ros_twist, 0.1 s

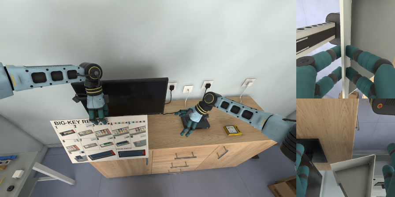R 514 -194 1033, -4 50 -87, -100 -8 0, 112, tips 19 -66 131, 19 66 131, -19 66 131, -19 -66 131. L 440 209 1172, -37 -2 -93, 93 5 -37, 0, tips 19 5 130, 19 -8 130, -19 -7 131, -19 5 130. Base. Head 0 46. Camera 133 -1 1633, 70 0 -72, 0 -100 0

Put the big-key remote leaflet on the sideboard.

right_twist: {linear: {x: 0.007, y: 0.001, z: -0.003}, angular: {x: 0.00, y: 0.00, z: 0.00}}
right_gripper: {position: 0.112}
right_thumb: {thumb_x: 0.000, thumb_y: 0.000, thumb_z: 0.000}
right_index: {index_x: 0.000, index_y: 0.000, index_z: 0.000}
right_middle: {middle_x: 0.000, middle_y: 0.000, middle_z: 0.000}
right_ring: {ring_x: 0.000, ring_y: 0.000, ring_z: 0.000}
left_twist: {linear: {x: 0.019, y: -0.004, z: -0.026}, angular: {x: 0.00, y: 0.00, z: 0.00}}
left_gripper: {position: 0.000}
left_thumb: {thumb_x: 0.000, thumb_y: 0.000, thumb_z: 0.000}
left_index: {index_x: 0.000, index_y: 0.000, index_z: 0.000}
left_middle: {middle_x: 0.000, middle_y: 0.000, middle_z: 0.000}
left_ring: {ring_x: 0.000, ring_y: 0.000, ring_z: 0.000}
cmd_vel: {linear: {x: 0.000, y: 0.000}, angular: {z: 0.00}}
head: {pan: 0.00, tilt: 0.00}
